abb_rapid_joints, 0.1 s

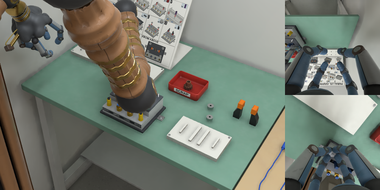R joints 4 22 -54 82 18 -95 145, 552 85 79, -1 0 -100, -9 -100 0, 17, tips 0 -17 178, 16 -3 178, 1 20 179, -20 -3 179. L joints 9 -37 3 144 3 -79 -48, 380 304 221, 46 6 -88, -72 61 -33, 50, tips 0 35 179, 35 0 179, 0 -35 179, -34 0 179. Torso joints 645. Base. Camera -348 -800 1102, 56 50 -66, 67 -74 0
T_ROB_R: MoveAbsJ [4.1,22.0,-53.9,81.8,17.8,-95.3,144.8], vmax, fine, tool0;
T_ROB_R: g_MoveTo 17.4;
T_ROB_R: Set_thumb [0.0,-17.3,178.0];
T_ROB_R: Set_index [16.3,-2.9,177.7];
T_ROB_R: Set_middle [1.5,19.7,179.0];
T_ROB_R: Set_ring [-19.7,-2.5,179.3];
T_ROB_L: MoveAbsJ [9.2,-36.7,3.0,143.8,3.3,-79.3,-47.9], vmax, fine, tool0;
T_ROB_L: g_MoveTo 49.8;
T_ROB_L: Set_thumb [0.0,34.8,179.2];
T_ROB_L: Set_index [35.0,0.0,178.9];
T_ROB_L: Set_middle [0.0,-34.6,178.9];
T_ROB_L: Set_ring [-34.1,0.0,178.7];
Set_torso [644.8];
Set_base [0.0,0.0,0.0];

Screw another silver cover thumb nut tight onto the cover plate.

T_ROB_R: MoveAbsJ [4.0,21.9,-53.9,81.7,17.8,-95.2,144.7], vmax, fine, tool0;
T_ROB_R: g_MoveTo 26.0;
T_ROB_R: Set_thumb [0.0,-22.3,179.0];
T_ROB_R: Set_index [22.3,-0.9,178.7];
T_ROB_R: Set_middle [0.5,23.7,179.0];
T_ROB_R: Set_ring [-23.7,-0.5,179.3];
T_ROB_L: g_MoveTo 49.1;
T_ROB_L: Set_thumb [0.0,34.5,178.3];
T_ROB_L: Set_index [34.9,0.0,178.5];
T_ROB_L: Set_middle [0.0,-34.4,178.4];
T_ROB_L: Set_ring [-34.4,0.0,178.4];
Set_base [0.0,0.1,0.0];
